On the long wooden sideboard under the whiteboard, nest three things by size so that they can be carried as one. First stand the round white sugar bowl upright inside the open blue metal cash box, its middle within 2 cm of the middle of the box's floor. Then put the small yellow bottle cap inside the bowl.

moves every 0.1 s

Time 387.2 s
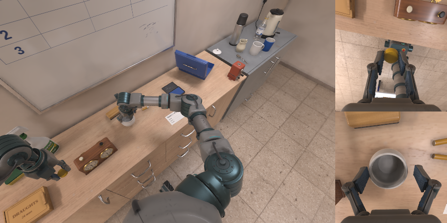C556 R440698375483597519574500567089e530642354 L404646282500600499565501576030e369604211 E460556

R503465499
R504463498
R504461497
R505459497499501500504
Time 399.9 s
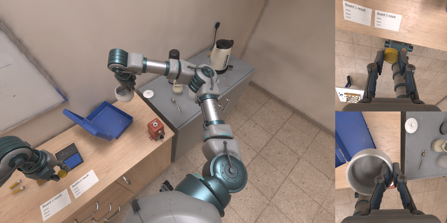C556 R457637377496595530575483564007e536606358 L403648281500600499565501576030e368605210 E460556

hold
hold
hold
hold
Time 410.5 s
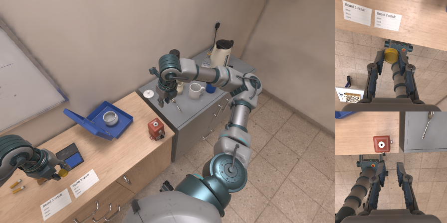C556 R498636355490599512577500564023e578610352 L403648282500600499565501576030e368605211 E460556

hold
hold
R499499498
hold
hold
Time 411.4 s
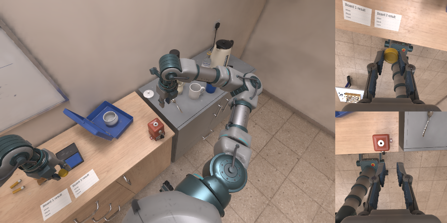C556 R498636354491599511577499564023e578610351 L403648282500600499565501576030e369605211 E460556

hold
B500499500
B500493500
B500485500
B500476500
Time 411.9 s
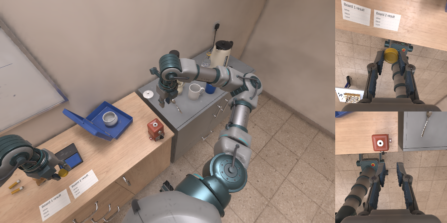C556 R499635355492599512577499564023e580610353 L404648283500600500565500576030e371605213 E460556

B500467500
R507501504499500501500 B500459500
B500452500
B500447500
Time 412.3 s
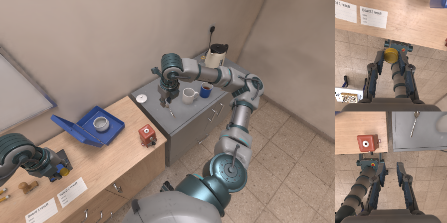C555 R500636356491599511577500564023e582610353 L405648284500600500565500576030e371605215 E460556

B500442500
B500438499
B500435499
B500433500
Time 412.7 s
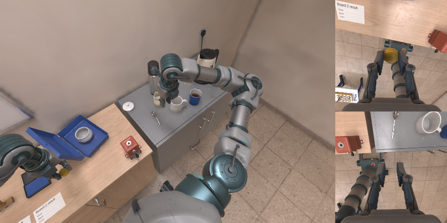C556 R499636355491599511577500564023e580610352 L404648283500600499565501576030e370605213 E460556

B500432500
B500432500
B500434500
B500437499
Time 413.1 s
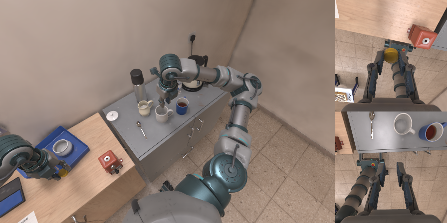C556 R498636354491599511577500564023e581610354 L403648282500600499565501576030e371605214 E460556

B500441499
B500446500
B500451500
B500458500
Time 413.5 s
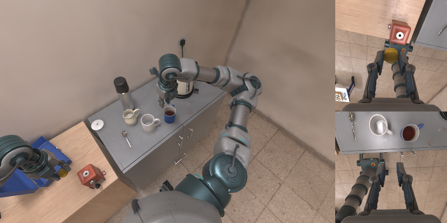C556 R498636353491599511577500564023e576610350 L403648282500600499565501576030e367605210 E460556

R498497497 B500467500
B500475500
B500483500
B500492500
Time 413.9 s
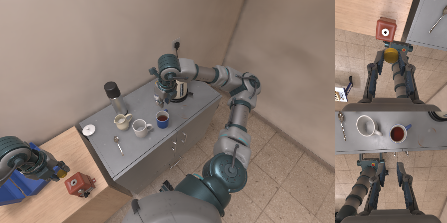C556 R497636353491599511577500564023e575609350 L402648281500600499564501576030e367605208 E460556

hold
hold
hold
hold
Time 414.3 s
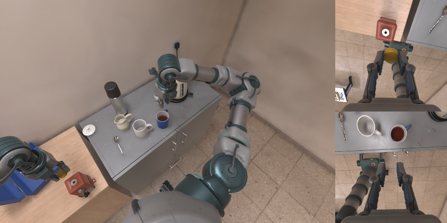C556 R498635353491599511577500564023e577609352 L402648282500600500564500576030e368605210 E460556

hold
hold
hold
hold
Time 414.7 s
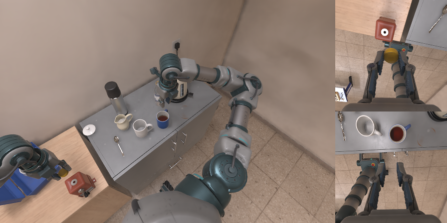C556 R499636354491599511577500564023e578610351 L403648282500600499565501576030e369605212 E460556

hold
hold
E511499
E535498
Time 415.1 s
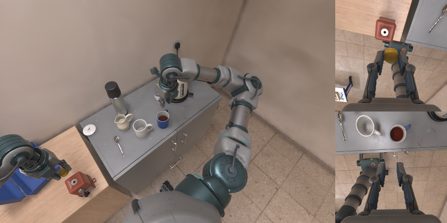C556 R499636354491599511577500564023e578610351 L403648283500600499565501576030e368605212 E460556

E567496
E599494
E623492
E635491
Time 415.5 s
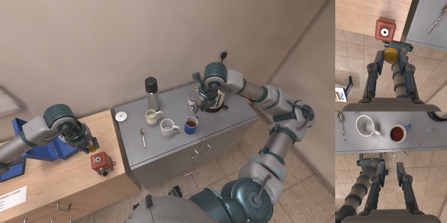C554 R544636346496599513595500531023e617610314 L429648315500600499588501547030e370605262 E482554

E634491
E619492
E592494
E557496
